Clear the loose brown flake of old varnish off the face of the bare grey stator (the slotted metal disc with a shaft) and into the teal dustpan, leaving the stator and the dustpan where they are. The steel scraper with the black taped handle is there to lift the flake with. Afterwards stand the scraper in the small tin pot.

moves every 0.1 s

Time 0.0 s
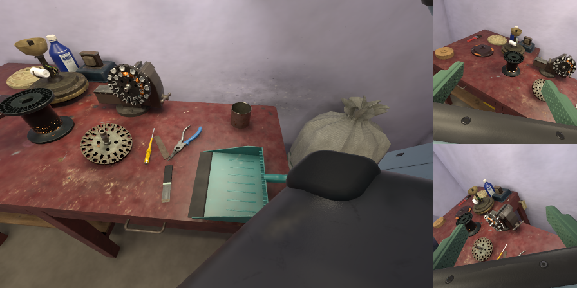C546 R524502364433527569574518565110e615540320 L371506243462526589592510537110e392536131

R500500500500500500460
R498502503501500500460
R494505507502499501460
R487510514504499502460
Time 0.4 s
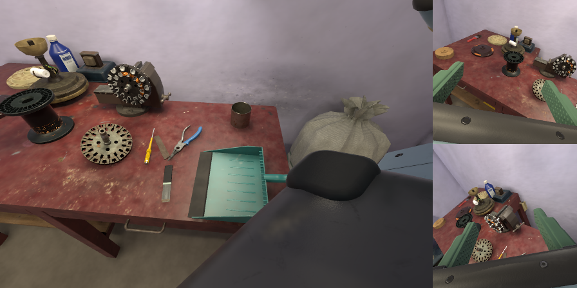C546 R522503367432525569573518566071e615542320 L371506243462526589592510537110e392536131

R481515523506498503465
R475519530509497505500
R471523535510497506500e490518508
R469525538511497506500e482527513
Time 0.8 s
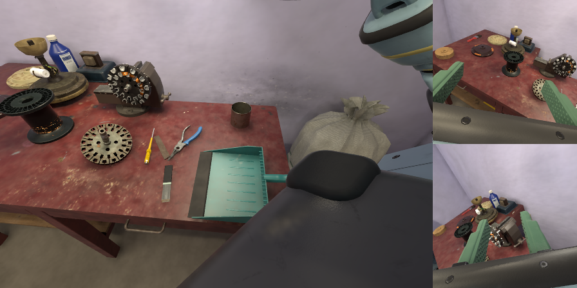C546 R511512380428512569570513571044e612547323 L372506243462526589592510537110e392536131

R466527539512496506500e470542518
R461533535513494507500
R458540523514490506500
R459545508515487505500
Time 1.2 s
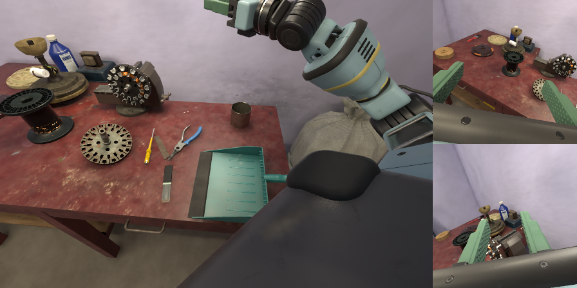C546 R496528391420493559559504581044e603566328 L376506241461526588592510538110e397536129

R462546491514484505500e494516498
R464548478513482504500e502500499
R468548467512480502500e502495501
R471548459510479500500e498496503
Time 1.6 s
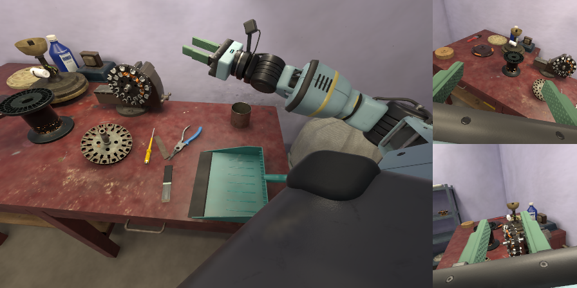C546 R478549380408480533535489593044e598569328 L371506243462526589592510537110e392536131

R474545458510479499500e494495506
R474545457510477497500e487497509
R474547457511475495500
R475547460511473492500
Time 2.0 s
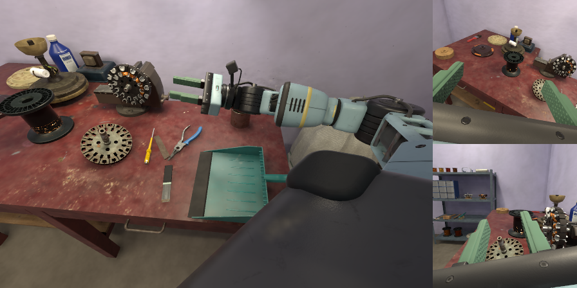C546 R467569361402483495500473596044e593569331 L372506243462526589592510537110e392536131

R478544466511472488500
R482539473511473485500
R486534480511474483500
R489530486511475481500
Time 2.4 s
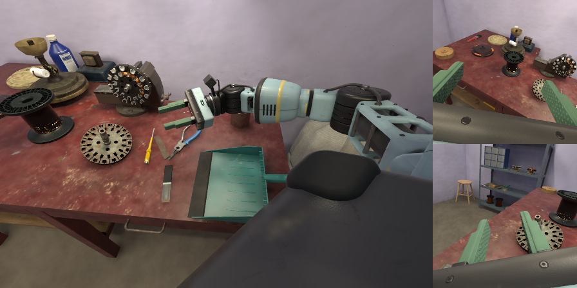C546 R460585351411509456456464582044e578565338 L372506243462526589592510537110e392536131

R492527491512476480500
R494526492512476480500
R495526492511476480500e448482508
R496526491511475480500
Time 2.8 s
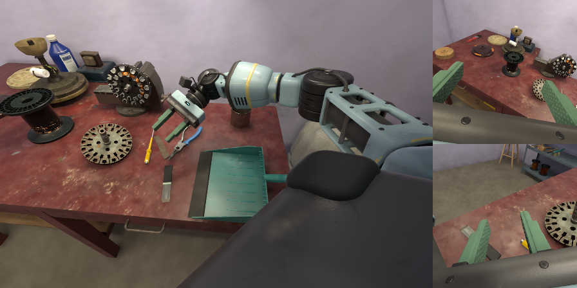C546 R457597347439541433421471554044e558558343 L371506243462526589592510537110e392536131

R497526490512474482500
R499527488512474483500
R500528487511474484500
R501526486510475486500e442496485
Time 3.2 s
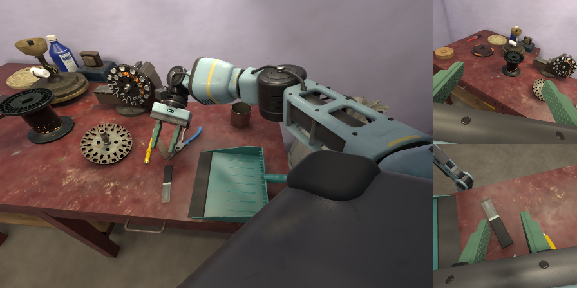C546 R458608343480564426402488515044e533555340 L371506243462526588592510537110e392536131

R501523486509477488500
R501517490507482491500
R501513493504488494500
R501508496503493497500
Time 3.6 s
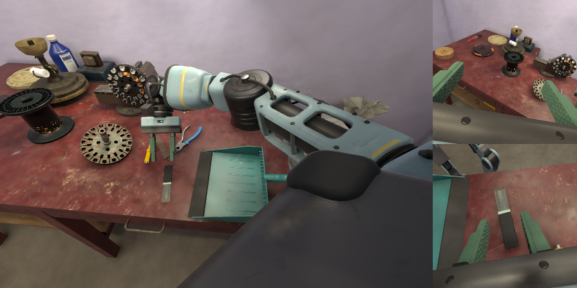C546 R462615338506571430400499491044e520556333 L376506241461526588592510538110e397536130

R500504498
R500501499500499500500
hold
hold
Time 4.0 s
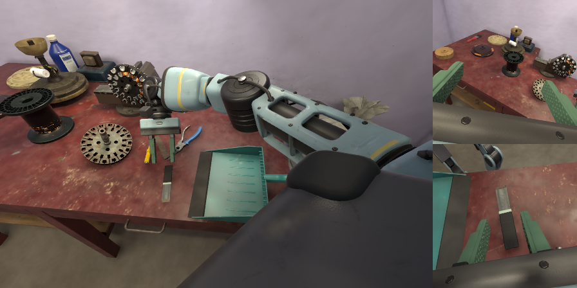C546 R458615339507572431401500490044e515556333 L371506243462526589592510537110e392536131

R500503498
R500508497
R501514494500499500500
R501519492
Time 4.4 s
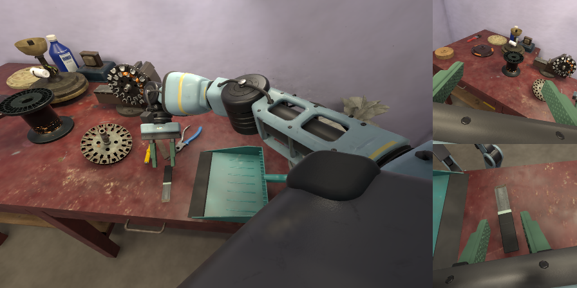C546 R458619337508572431401500489044e515557332 L371506243462526589592510537110e392536131

R502522491
R502521492
R502515494
R501510496
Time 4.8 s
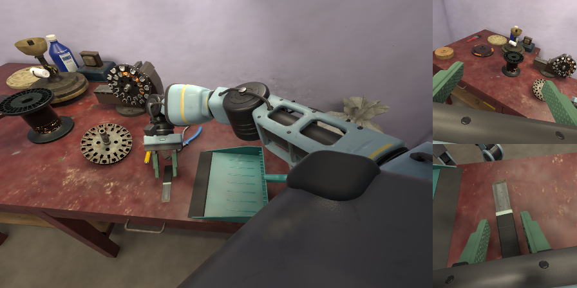C546 R459627334508572431401500489044e516561332 L371506243462526589592510537110e392536131

R500505498
hold
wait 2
R500501500
R500502500
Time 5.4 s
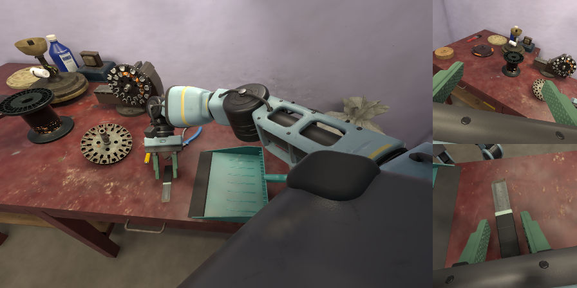C546 R459628333508572431401500489044e516562332 L372506243462526589592510537110e392536131

R500503500
R500503500
R500503500
R500503500
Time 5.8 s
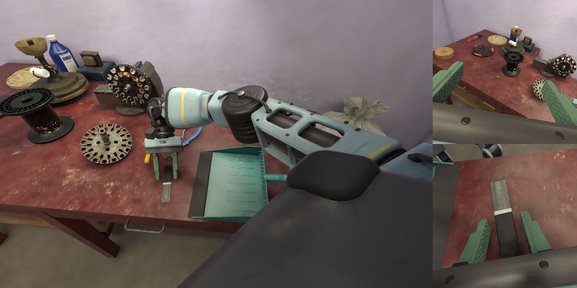C546 R459629333508572431401500489044e516563331 L372506243462526589592510537110e392536131

R500500500
hold
hold
hold
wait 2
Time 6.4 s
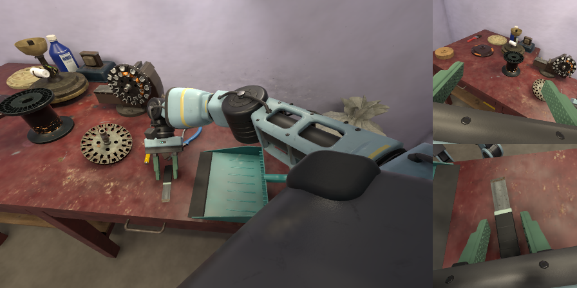C546 R459629333508572431401500489044e516563332 L371506243462526589592510537110e392536131

R500500500500500500497
R500500500501499500509
R500500500501499500497
R500500500500500500500
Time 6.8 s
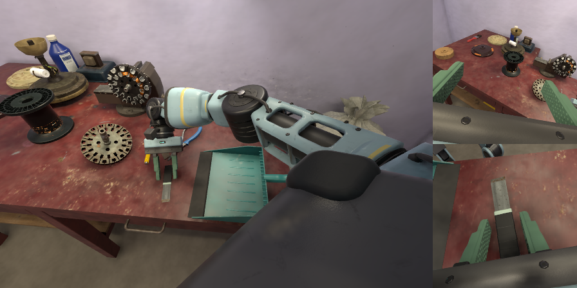C546 R459629333508572431401500488038e516563332 L371506243462526589592510537110e392536131

R500500501500500500497
hold
R500500500500500500497
hold
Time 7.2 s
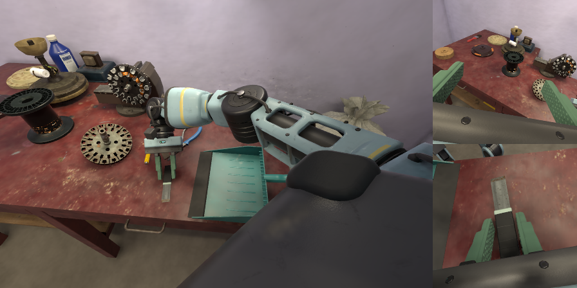C546 R459629334508572431401500488032e516563331 L371506243462526589592510537110e392536131

R500500500500500500497
hold
R500500500500500500497
hold
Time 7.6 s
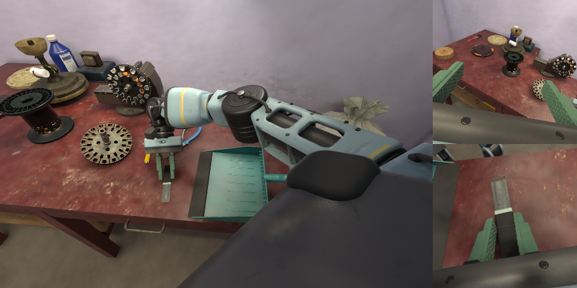C546 R459629334508572431401500488026e516563331 L371506243462526589592510537110e392536131

R500500500500500500497
hold
hold
R500500500500500500496
R500500500500500500509
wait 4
R500500500499503500500
R500499500499507500500
R500499500498512499500
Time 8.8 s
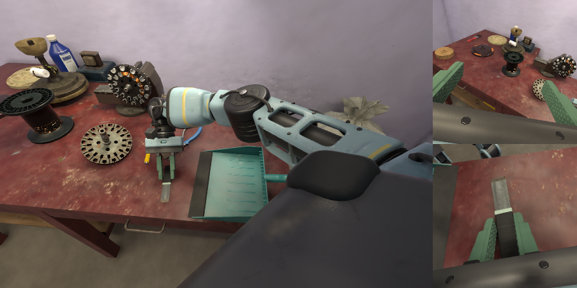C546 R463630332506572431400500492026e521563332 L376506241461526588592510538110e397536130

R499499500496516500500
R499499501495520500500
R499499501494522501500
R499499501493522502500
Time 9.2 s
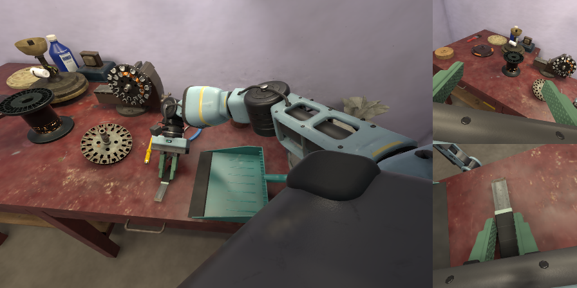C546 R462629332486567427402500520026e533564337 L376506241461526588592510538110e397536129

R499499501492521502500
R500499502492520503500
R500499502493518503500
R500499501495513502500
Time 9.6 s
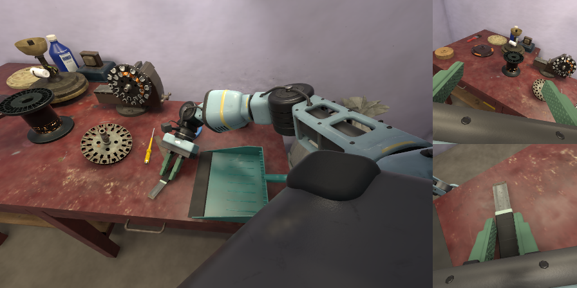C546 R462629333461558428412500548026e547566340 L376506241461526588592510538110e397536129

R500499500497508502500
R500500500
hold
R500500500500500500500
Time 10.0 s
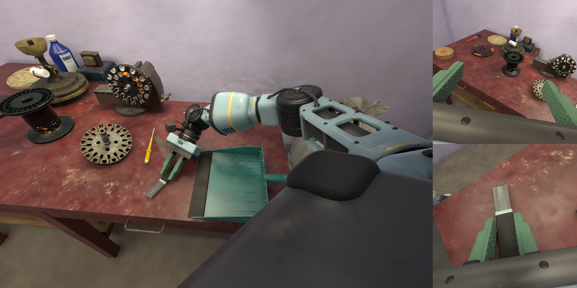C546 R459629334455555430416500555026e547567341 L371506243462526589592510537110e392536131

R500500500
hold
R499497500
R499493500
R498486500500501500500e501489504
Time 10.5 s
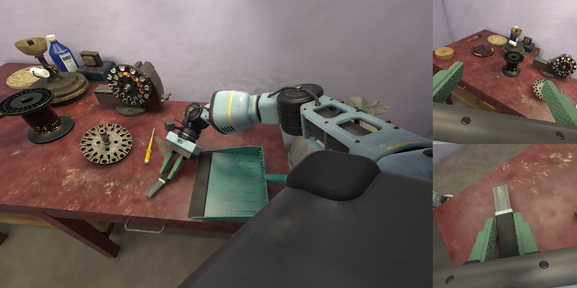C546 R458627334455556430416500555026e547566341 L371506243462526589592510537110e392536131

R495481500500503501500
R488479501499511503500
R482481503498521505500
R479485505498527506500
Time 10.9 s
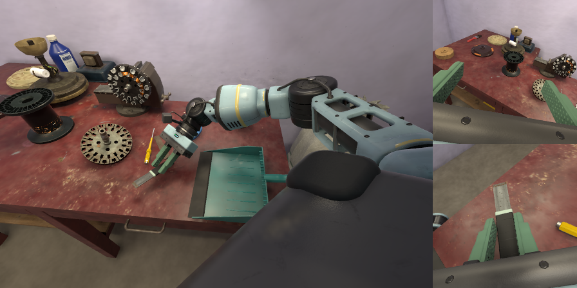C546 R456619334438552441430497571026e556562342 L376506241461526588592510538110e397536129

R479490505498528506500
R479493506499528504500
R480495506500528502500
R483495505501526500500
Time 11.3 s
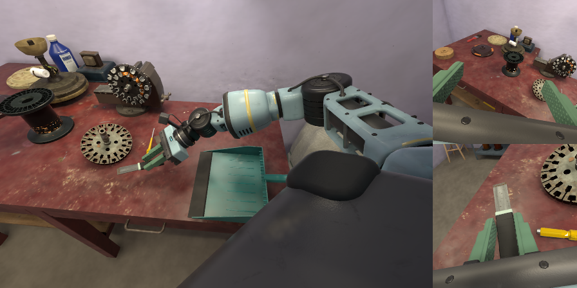C546 R443616337417548471465495593026e560561342 L371506243462526589592510537110e392536131

R486497504501522498500
R486497503501520497500
R488498503502519495500e461445502
R490498504502519493500e455443496
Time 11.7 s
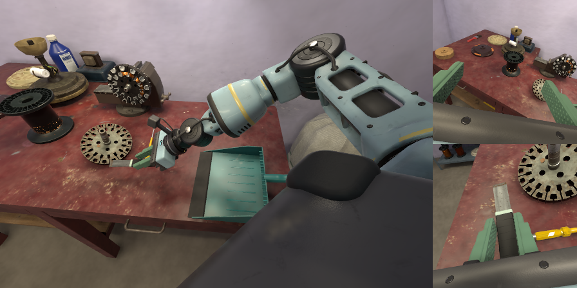C546 R438614338415552498493494600026e550543344 L371506243462526589592510537110e392536131

R490499506502520491500e447445489
R487499506502523489500e437447478 Le501500500
R483500508502525489500e433457470
R478501509502525491500e438474468
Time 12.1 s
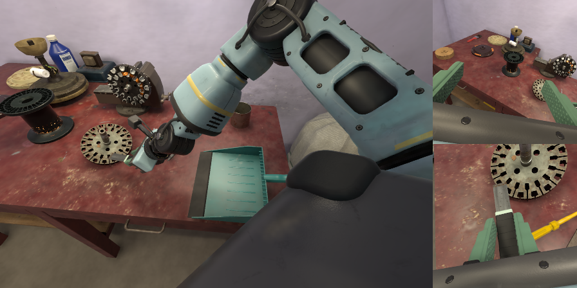C546 R431613342427563527526489596026e526522336 L371506243462526589592510537110e392536131

R475503508500523494500e451491473
R475504507498517498500e466507483
R476504506497512501500e482514493
R479504504497508502500e488519498
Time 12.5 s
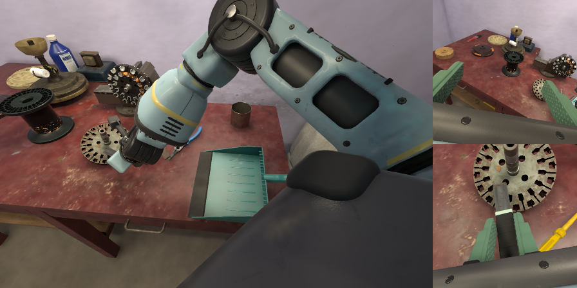C546 R421615346437565542548491587026e511523329 L372506243462526589592510537110e392536131

R484503504498506502500e493517500
R490502502499504501500e496513501
R494500501499502501500e499508502
R497499501e501504501
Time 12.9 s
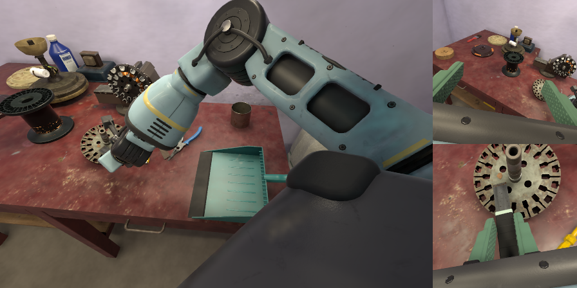C546 R420615345437565544552493585026e513528328 L376506241461526588592510538110e397536129

hold
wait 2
R500500500
R499501501e502504502
R498502502501500499500e503507503
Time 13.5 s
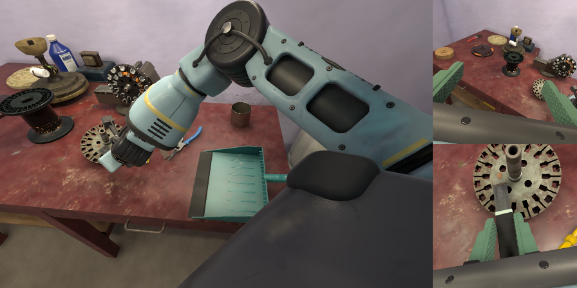C546 R420616345437565543552493585026e513529328 L376506241461526588592510538110e397536129

R497503503e502510503
R497502503501499499500e502509503
R498503503
R499503502
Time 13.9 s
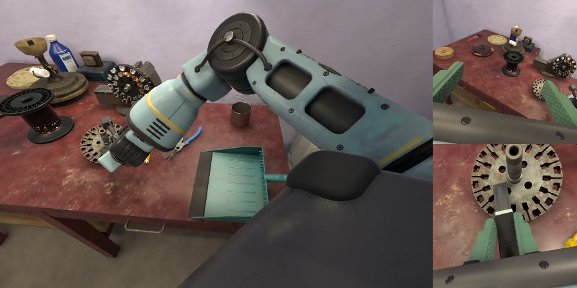C546 R416617348438565544552491585026e510533330 L371506243462526589592510537110e392536131

Re501506502
R499500500
hold
R499500500501499500500
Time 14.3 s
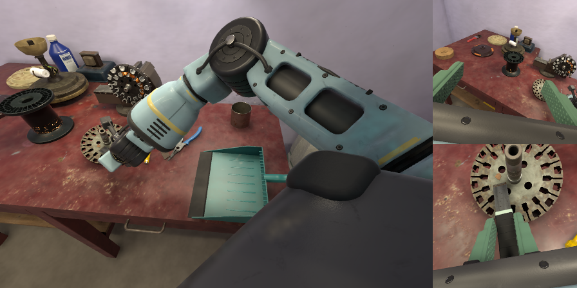C546 R415617348438565544552492585026e510534331 L372506243462526589592510537110e392536131

R500500500
R500500500500500500500
hold
hold
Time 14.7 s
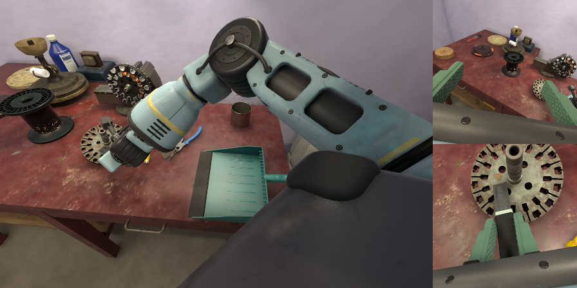C546 R415617348438565544552491585026e510534331 L372506243462526589592510537110e392536131

Re502504502
R499499501
R498499502e501507502
R496498502e502507502
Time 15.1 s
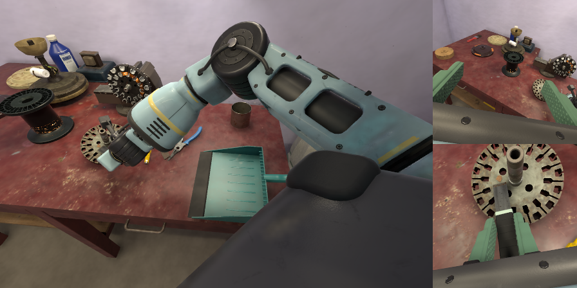C546 R414617349438565544552491585026e511536331 L371506242462526589592510537110e392536131

R496499502e501506501
R495498503e501506501
R495498502e501506501
R496498502e501505501
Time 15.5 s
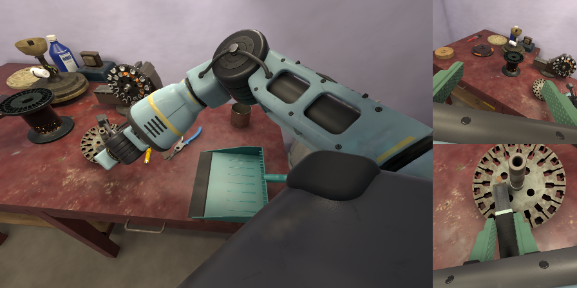C546 R412616349438565544552491585026e512538332 L371506243462526589592510537110e392536131

R497498502e501504501
R498499501e501505501
Re503507502
R500501498500501500500
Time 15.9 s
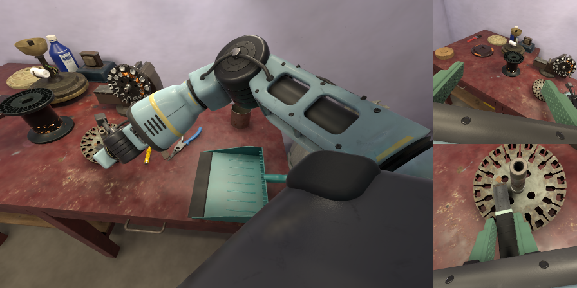C546 R412616350438565544552491585026e512541332 L371506243462526589592510537110e392536131

R502502496499503501500
R502502494499505502500
R502502493498506502500
R502503492498506501500
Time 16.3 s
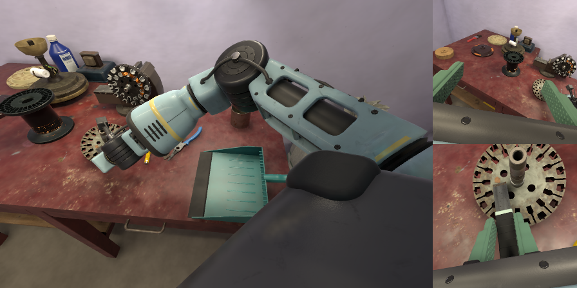C546 R413617347440565547558494581026e512543332 L371506243462526589592510537110e392536131

R502503493498506501500
R501502494499506501500
R501502496499504501500
R501501497499502501500
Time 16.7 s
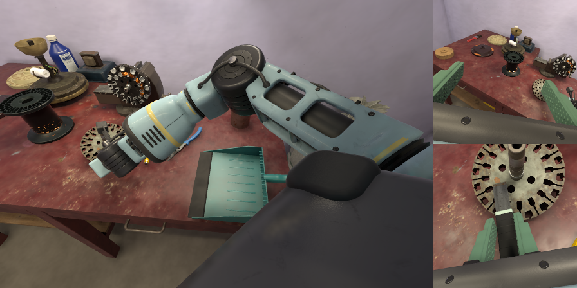C546 R413618345443565550564497577026e511544331 L371506243462526589592510537110e392536131

R501501499
R500500500500501500500
hold
R500500500
R500500499
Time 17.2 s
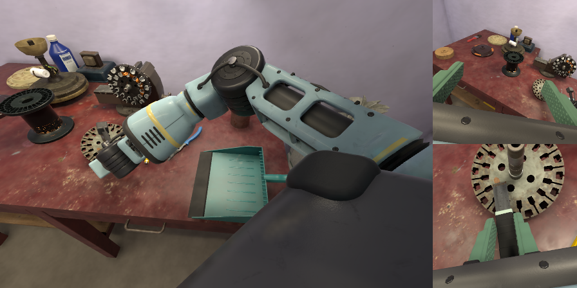C546 R413618345443565551565497576026e511544331 L371506243462526589592510537110e392536131

R499501497499504501500
R499501495498508502500
R500502493497510503500
R501503492497509502500
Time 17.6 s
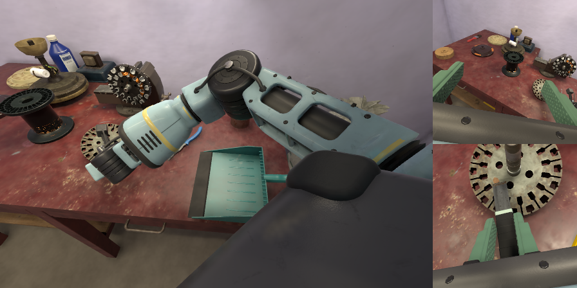C546 R413618343446564554572501570026e509546330 L371506243462526589592510537110e392536131

R505504493499504501500
R509504496501498499500
R512504498502494498500
R512504498502492498500
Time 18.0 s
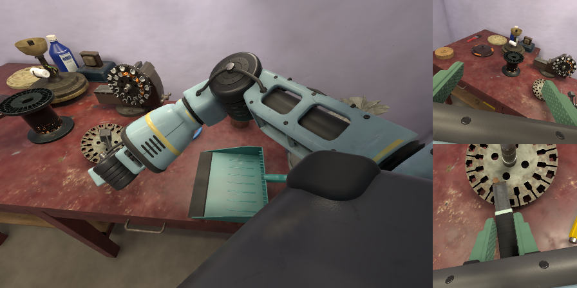C546 R416620341446565554572500570026e511547331 L372506243462526589592510537110e392536131

R510503499502492498500
R507502500502493498500
R504501500
R501500500500499500500
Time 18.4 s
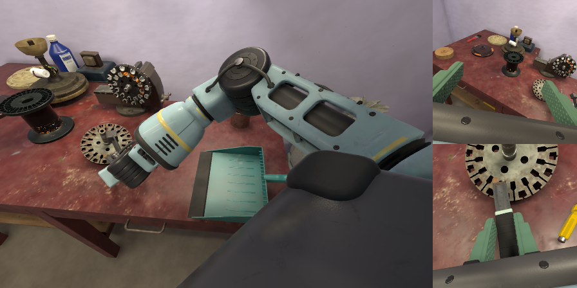C546 R420621340443565551565497576026e514546333 L371506243462526589592510537110e392536131

hold
hold
R503501500501497499500
R505502500502494499500
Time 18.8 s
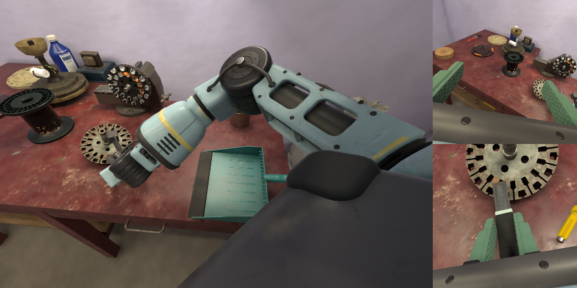C546 R420622341442565550562496578026e515545334 L371506243462526589592510537110e392536131

R506502498502495499500
R506503496
R504504492499503501500
R502504489497509502500
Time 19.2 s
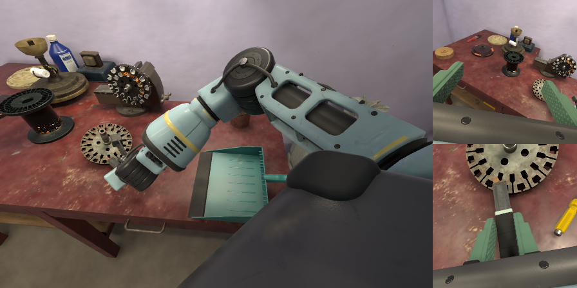C546 R423623338442564550563496578026e516546335 L371506243462526589592510537110e392536131

R499503488496513503500
R497503489496515504500
R495502491496515504500
R494501492496515504500
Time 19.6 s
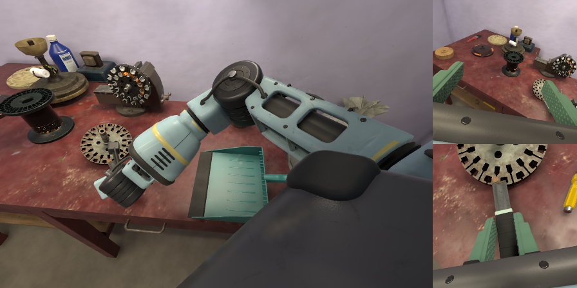C546 R421624334450565557578505562026e511551331 L371506243462526589592510537110e392536131

R493500493496515504500
R494500493496514503500
R494499495497511503500
R496500496497508502500
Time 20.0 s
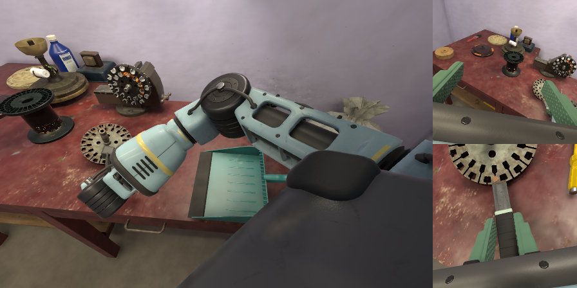C546 R418624331458566563588512546026e506554327 L371506243462526589592510537110e392536131

R498500498
R499500499500501501500
hold
R500500500500500500500
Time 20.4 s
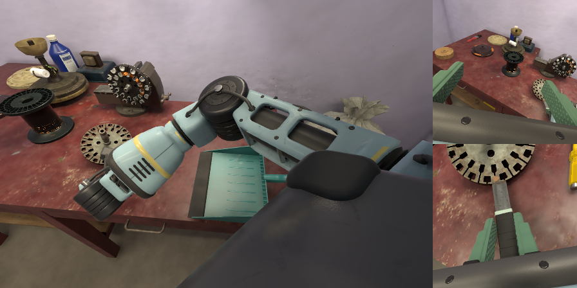C546 R418624331459566563589514544026e505555326 L371506243462526589592510537110e392536131

hold
hold
hold
R501500500
R502501499
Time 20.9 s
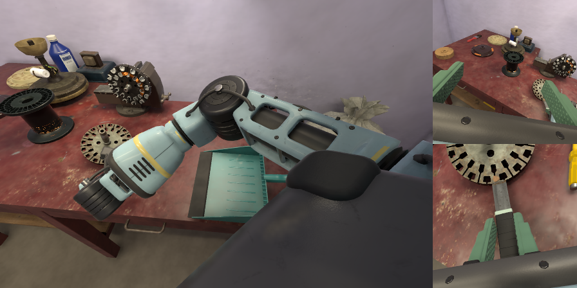C546 R418624331459566563589513544026e505555326 L371506243462526589592510537110e392536131

hold
R501501499
R501501500
R501501500
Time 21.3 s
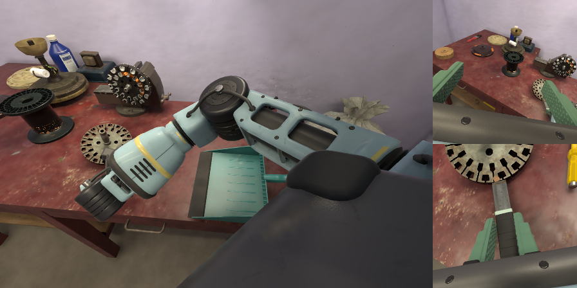C546 R419624330459566563589513544026e505555326 L371506243462526589592510537110e392536131

hold
R500502501
hold
R500502501
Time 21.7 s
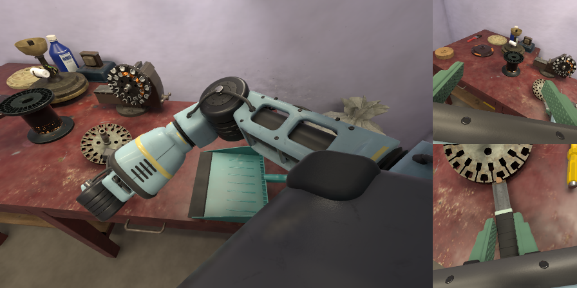C546 R419625331459566563589513544026e505556326 L371506243462526589592510537110e392536131

hold
hold
hold
hold
